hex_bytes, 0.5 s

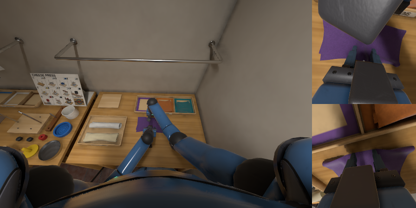R -28 819 446, 0 100 0, 99 0 -11, 49. L -38 813 350, 7 77 63, 99 0 -12, 43. Base. Camera 832, 0 80 59, 100 0 0

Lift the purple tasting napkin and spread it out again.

8077A98087F7806802AE57FA7A57FD7F67F47F5B94800800800
